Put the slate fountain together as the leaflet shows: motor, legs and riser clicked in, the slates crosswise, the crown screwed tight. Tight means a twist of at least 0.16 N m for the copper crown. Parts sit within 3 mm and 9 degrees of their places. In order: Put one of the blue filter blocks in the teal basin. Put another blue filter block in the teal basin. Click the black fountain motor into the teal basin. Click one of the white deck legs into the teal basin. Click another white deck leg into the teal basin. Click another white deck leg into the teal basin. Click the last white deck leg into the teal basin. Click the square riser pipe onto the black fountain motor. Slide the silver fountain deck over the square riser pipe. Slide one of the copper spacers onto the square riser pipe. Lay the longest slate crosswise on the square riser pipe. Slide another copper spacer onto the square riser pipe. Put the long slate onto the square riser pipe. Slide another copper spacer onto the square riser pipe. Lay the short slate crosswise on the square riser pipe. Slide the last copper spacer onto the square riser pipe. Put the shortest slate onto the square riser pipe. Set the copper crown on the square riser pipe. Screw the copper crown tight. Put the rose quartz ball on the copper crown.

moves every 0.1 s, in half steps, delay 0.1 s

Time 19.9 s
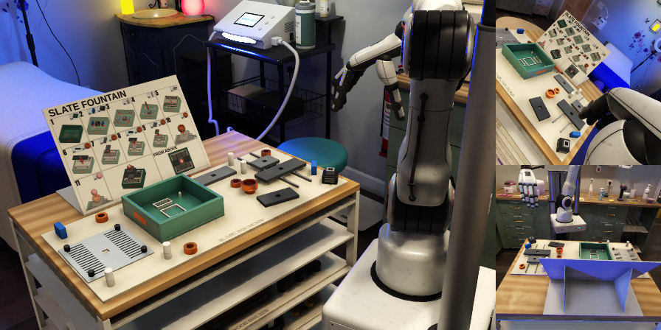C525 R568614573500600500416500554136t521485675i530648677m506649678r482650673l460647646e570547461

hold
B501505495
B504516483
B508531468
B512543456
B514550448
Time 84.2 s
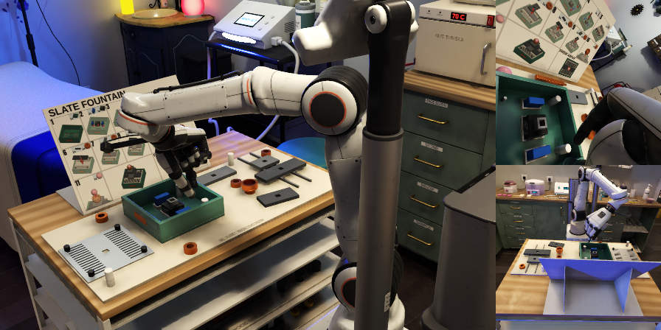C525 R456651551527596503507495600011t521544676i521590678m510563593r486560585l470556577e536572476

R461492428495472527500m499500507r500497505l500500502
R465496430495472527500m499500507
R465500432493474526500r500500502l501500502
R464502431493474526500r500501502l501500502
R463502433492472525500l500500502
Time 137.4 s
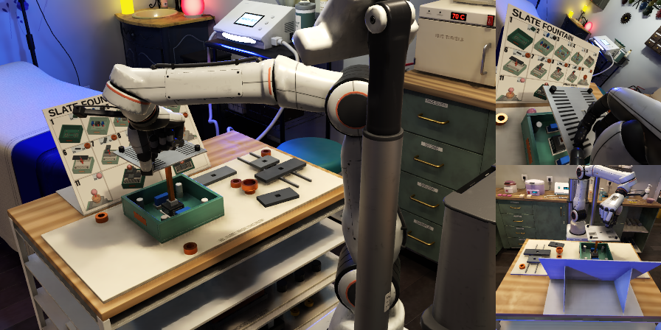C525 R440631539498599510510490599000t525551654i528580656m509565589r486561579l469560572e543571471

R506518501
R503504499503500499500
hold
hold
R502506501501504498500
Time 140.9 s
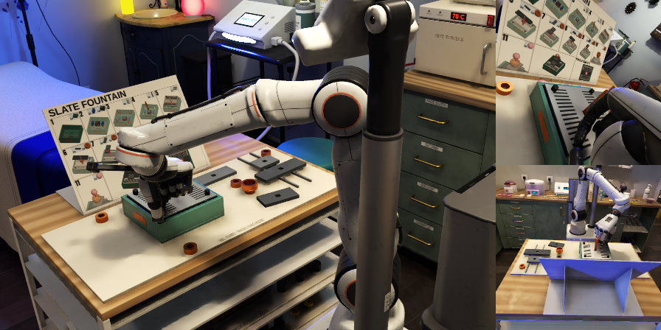C525 R442662540502600509511491599000t526551654i528580656m509565589r486561579l469560572e538571473

R504510500496500503500
R504508502491500504500
hold
hold
hold
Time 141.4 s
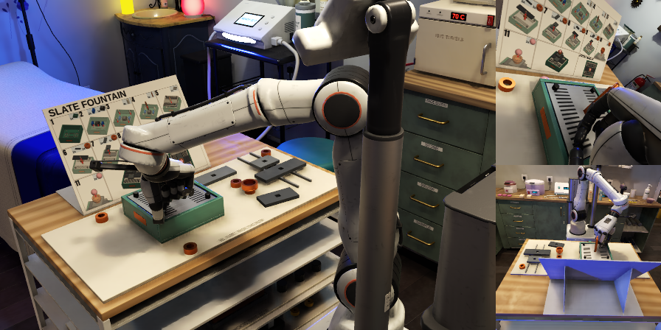C525 R442664539501600504511496599000t526551654i528580656m509565589r486561579l469560572e538571473

R503504499500500500500t502507497i500493496
Rt500499500i500499500
Ri500501500
Rt500498500i500502500
R503504499t500498501i500502500
Rt500496501i500502500
Rt499492502i498507500m500498506r500498505l501498505
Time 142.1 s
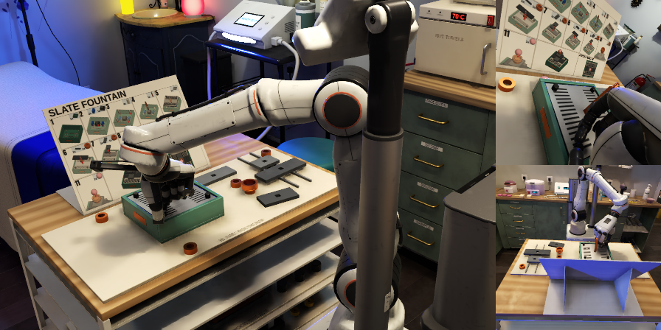C525 R442664539500600504511496599002t526550653i528582656m509565589r486561579l469560572e538571473

Rt499490502m500497510l500498504
Rt498491502i498505500m500498511r500497509l501497508
Rt498492502i498501500m500500508r500499506l500499505
Rm500500505r500500505l500500504
Rt497492503i499500500m500500503r500500503l501500502
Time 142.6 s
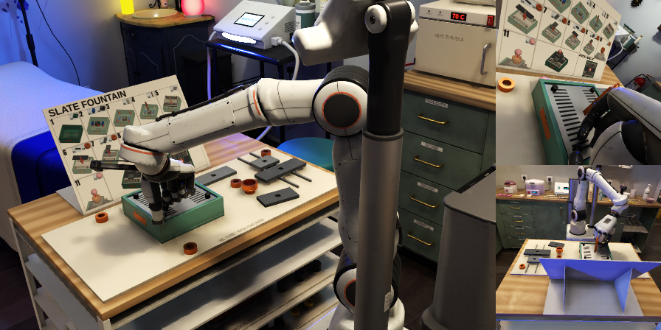C525 R442664540500600504511496599009t525545653i525589656m509562602r486558589l469556580e538571473

R508494493m500500502r500500503l501500502
R519476485500500500500r500500503l501500502
R545466492500500504500t497492503r500499502l500500502
R575468517499498506500t500502500r500499502
R587478541498498508500t501506499l501499501
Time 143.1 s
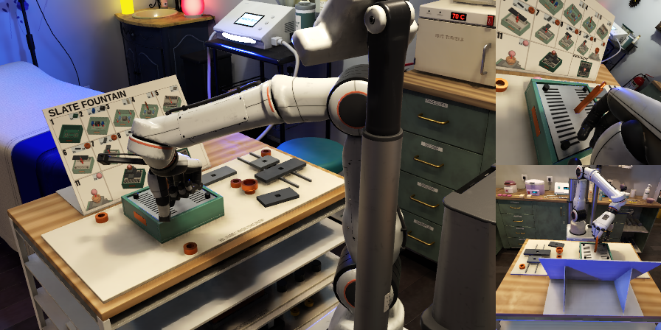C525 R451658540498600504510497599017t523537656i525590656m509562605r486557593l469556584e549570470

R584484560500498509500l501499501
R575492568501498507500
R568500574501498507500
R565504579501498507500
R560506583501500507500t500501500
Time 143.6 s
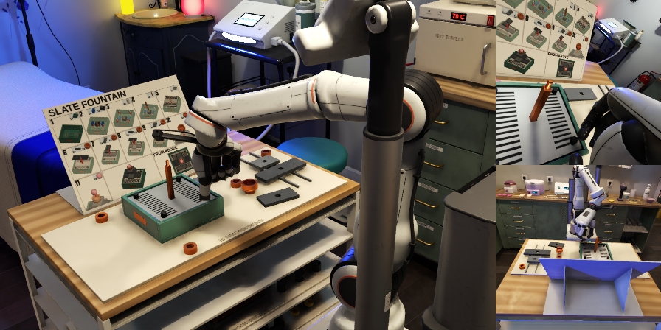C525 R468657556490599502508499600011t524543655i525590656m509562605r486557594l470555585e560571463

R555506590501500507500
R548508590503498508500
R543512590503498508500
R537520594503500508500
R526530593503500508500
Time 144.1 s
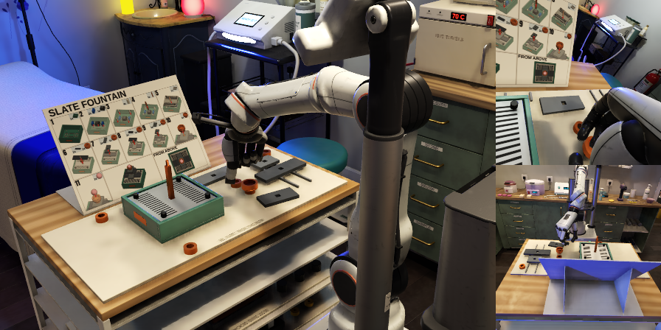C525 R481660581482598500505501600010t524544655i525590656m509562605r486557594l470555585e555571464

R514540591503500508500
R502544573503500508500
R494542546
R491528522
hold
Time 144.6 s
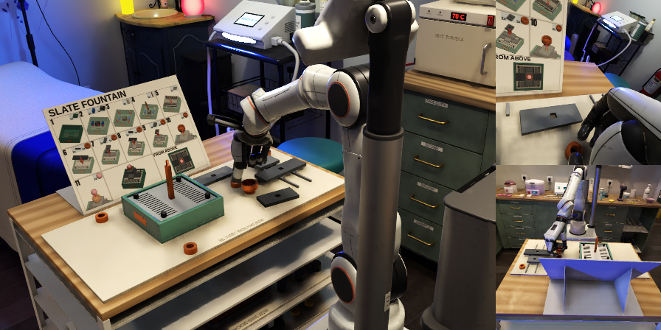C525 R483670599476597499504502600010t524544655i525590656m509562605r486557594l470555585e546571479

R500502500
R501498498502500501500
hold
hold
Rt500494500i499506500
Rt500490500i499509500
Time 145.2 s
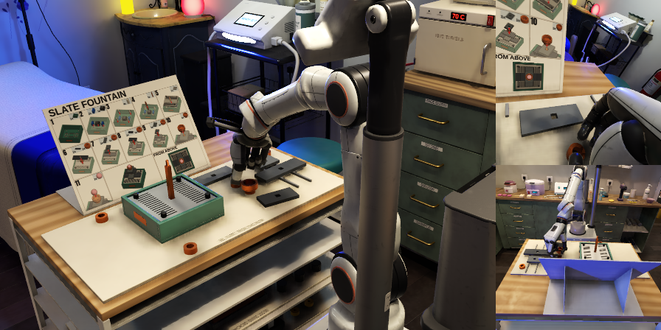C525 R482671600476597501505501600010t524544655i525590656m509562605r486557594l470555585e545571480

hold
hold
hold
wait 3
R503506499
R503520499
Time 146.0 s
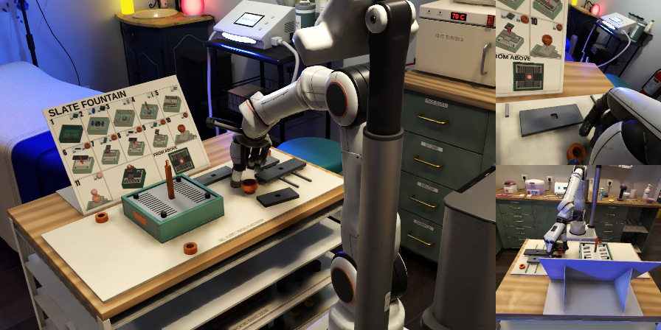C525 R482671600476597501505500600024t524534655i524598656m509562605r486557594l470555585e545571480

R504528500
R504526500
R503518499
R503508499
hold
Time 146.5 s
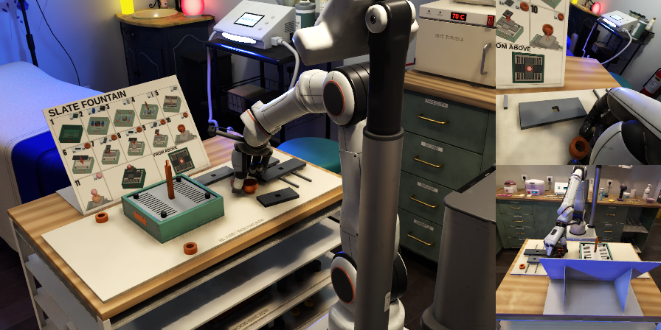C525 R483677600476597501504501600024t524534655i524598656m509562605r486557594l470555585e544572482

Rt499500500
R501502498i500501500
Rt500508500i500495500
Rt500507500
Rt500505500
R502502501i500495500
Rt500496500
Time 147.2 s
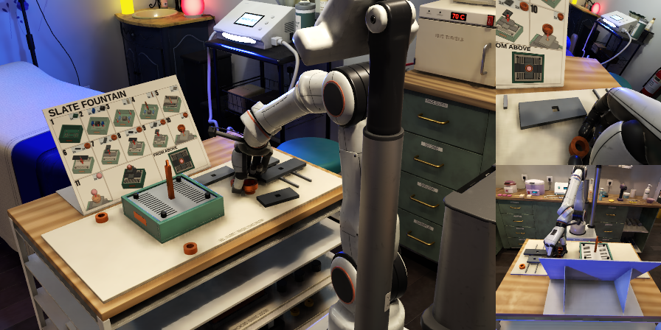C525 R483677600476597501505500600016t524540654i524594656m509562605r486557594l470555585e544572482

Ri501495500
R503502499i500495500
R503502499
R501500498i500496501
R501496498i500495501
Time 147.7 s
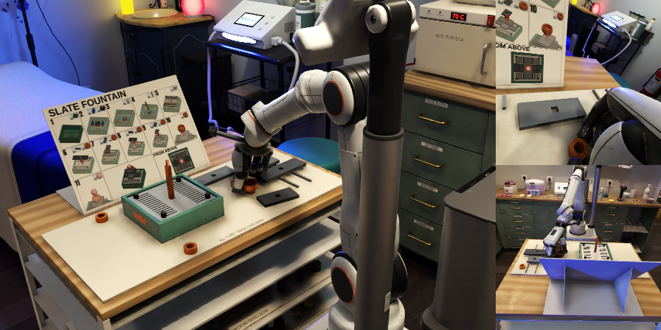C525 R483677600476597501504500600016t525537654i525587657m509562605r486557594l470555585e544572482

R501488498t499502501i500499500
R501478498t500508499i501498498m500500499r500500498l500500499
R500468500t501511497i501495496m500500496r500500496l501500496
R501464498t501507498i501495497m500500495r500500496
R501470498t500504499i500496498m500500495r500500496l501501496
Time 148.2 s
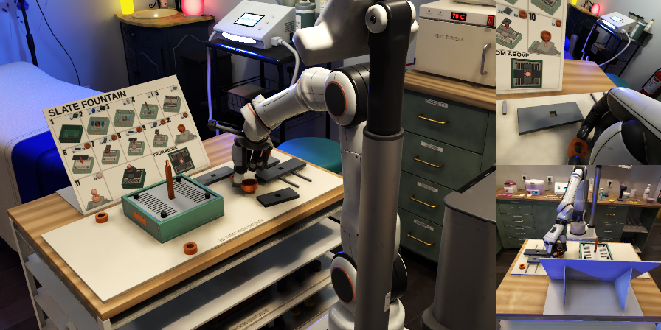C525 R483671600476597501505500600013t524540654i525587656m509562601r486557591l470556581e545571480

Rm500500495r500500496l501501496
R500498500i501496498m500500496r500500496
Rm500500496r500501496l500501497
Rm500500496r500501496l500501497
R499486497500496500500m500500496r500501496l500501497
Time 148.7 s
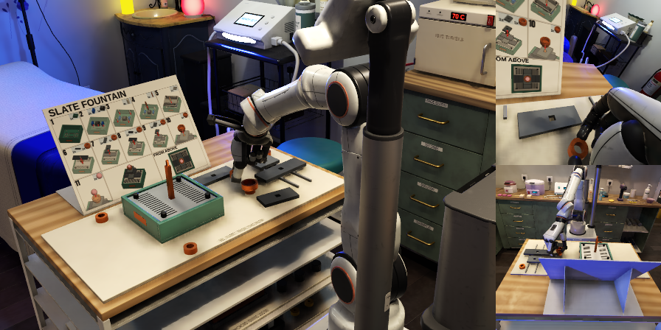C525 R483669600476597501505500600013t524539655i525587656m509562595r486557585l470557576e545571480

R496462495500490500500m500501496r499501497l500501497
R489436490500482500500t501505498r499501497
R478418482499474502500m500502498r499502498l500501499
R465416468499472502500t501506498i501494498l500501499
R451424456499470502500t501507498r500502499
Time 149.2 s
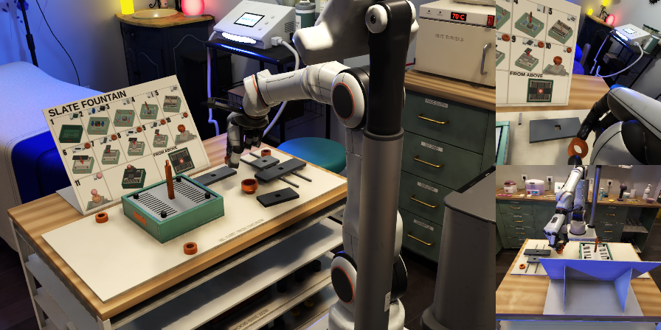C525 R479655597476597497489500599014t524540654i525587656m509564590r486559580l469559573e547571476

R444432448497470501500t501508498i501492497r500502499
R444438444497470501500t501509497
R442446443499470502500t501509497i502491496
R435452439497468501500
R431460437497468501500
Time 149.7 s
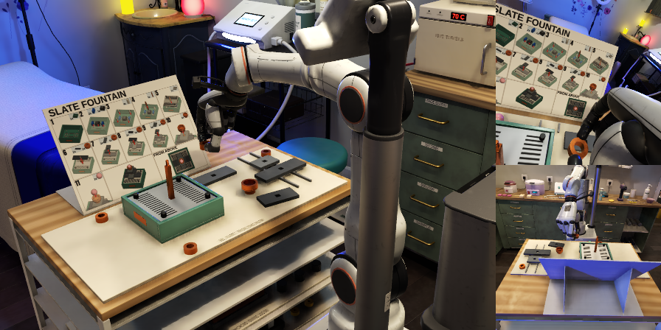C525 R464638582478597491462500592013t525541654i525587657m509564589r486561580l469559572e549570471

R430468434496470503500
R432482435496470503500
R435504434496470503500
R451526452497478501500
R478540477
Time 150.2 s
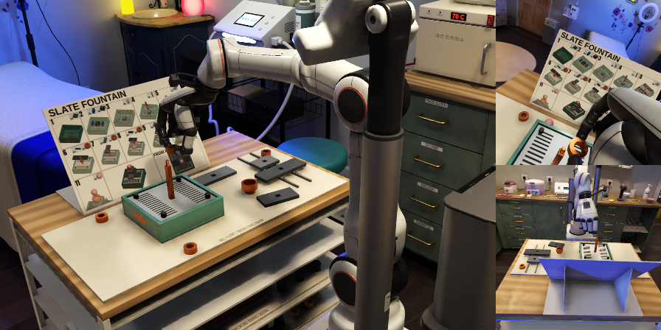C525 R444635563483597484437502577013t525541654i526587657m509564589r486561580l469559572e548571473

R496536495
R502518501
hold
R501500498499500502500t500506498i500494497m500500499
Rt500503499i500496498
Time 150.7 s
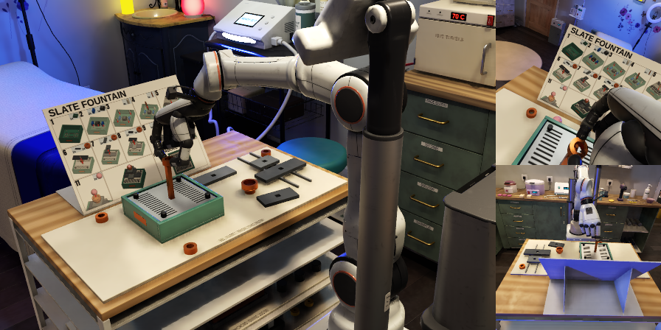C525 R443640563482597483436502577014t525540654i526587657m509564589r486561580l469559572e547571473

hold
R501498498
R497498496503500499500m500500501
R495502497504500497500
R498510499
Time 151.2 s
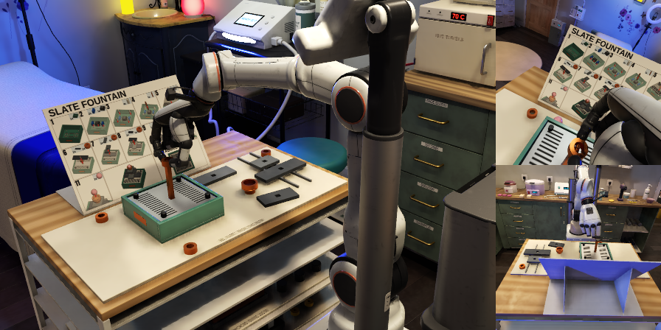C525 R443640562483597484436501577014t525540655i525587657m509564589r486561580l469559572e548571473

R500510500
R502506501
hold
hold
hold
R501518498
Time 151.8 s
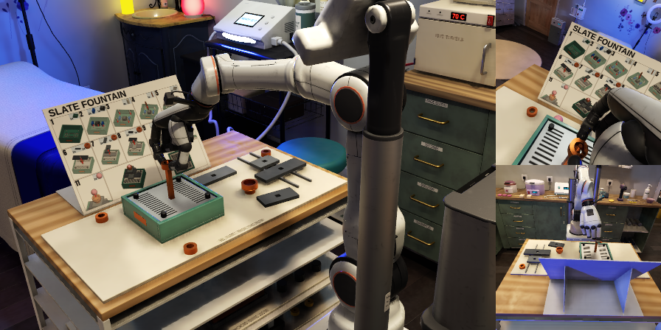C525 R443642562483597484436502577014t525540655i525587656m509564589r486561580l469559572e547571473

R501538498499500502500
R500554500t501505498
R500558500
R501562498
R501558498t501506498i501495498
